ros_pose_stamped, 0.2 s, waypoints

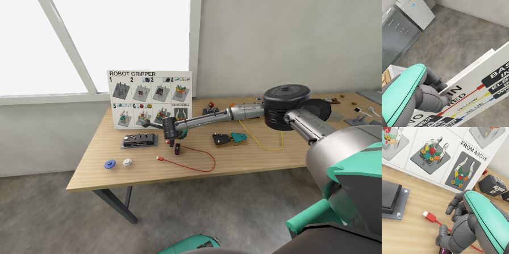R 534 -133 23, 4 8 -100, 81 -58 -1, 12, tips 17 28 106, 17 66 108, 7 43 74, -10 40 66, -21 39 59. L 104 623 380, -7 -14 -99, -45 -88 15, 0, tips 14 -38 124, 18 -51 125, 3 -51 124, -13 -51 121, -27 -54 109. Base. Camera 111 -32 534, 66 -29 -69, -38 -93 3
right_pose: {position: {x: 0.5336, y: -0.1333, z: 0.0233}, orientation: {x: -0.889, y: -0.457, z: -0.037, w: 0.023}}
right_gripper: {position: 0.0124}
right_thumb: {thumb_x: 0.0174, thumb_y: 0.0276, thumb_z: 0.1062}
right_index: {index_x: 0.0175, index_y: 0.0664, index_z: 0.1075}
right_middle: {middle_x: 0.0066, middle_y: 0.0435, middle_z: 0.0744}
right_ring: {ring_x: -0.0098, ring_y: 0.0399, ring_z: 0.0662}
right_little: {little_x: -0.0212, little_y: 0.0387, little_z: 0.0592}
left_pose: {position: {x: 0.1042, y: 0.6232, z: 0.3804}, orientation: {x: 0.969, y: -0.233, z: -0.017, w: 0.074}}
left_gripper: {position: 0.0000}
left_thumb: {thumb_x: 0.0137, thumb_y: -0.0383, thumb_z: 0.1244}
left_index: {index_x: 0.0182, index_y: -0.0510, index_z: 0.1255}
left_middle: {middle_x: 0.0033, middle_y: -0.0515, middle_z: 0.1245}
left_ring: {ring_x: -0.0130, ring_y: -0.0506, ring_z: 0.1215}
left_little: {little_x: -0.0272, little_y: -0.0538, little_z: 0.1088}
base: {forward: 0.0000, left: 0.0000, turn_left: 0.000}

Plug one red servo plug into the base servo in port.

right_pose: {position: {x: 0.5339, y: -0.1340, z: 0.0227}, orientation: {x: -0.889, y: -0.456, z: -0.037, w: 0.024}}
right_thumb: {thumb_x: 0.0173, thumb_y: 0.0281, thumb_z: 0.1065}
right_middle: {middle_x: 0.0066, middle_y: 0.0435, middle_z: 0.0745}
right_ring: {ring_x: -0.0098, ring_y: 0.0400, ring_z: 0.0663}
right_little: {little_x: -0.0210, little_y: 0.0388, little_z: 0.0592}
left_pose: {position: {x: 0.1043, y: 0.6229, z: 0.3813}, orientation: {x: 0.969, y: -0.233, z: -0.017, w: 0.074}}
left_thumb: {thumb_x: 0.0154, thumb_y: -0.0577, thumb_z: 0.1169}
left_index: {index_x: 0.0195, index_y: -0.0356, index_z: 0.1187}
left_middle: {middle_x: 0.0042, middle_y: -0.0484, middle_z: 0.1224}
left_ring: {ring_x: -0.0124, ring_y: -0.0488, ring_z: 0.1203}
left_little: {little_x: -0.0272, little_y: -0.0537, little_z: 0.1088}
base: {forward: -0.0001, left: 0.0001, turn_left: 0.000}
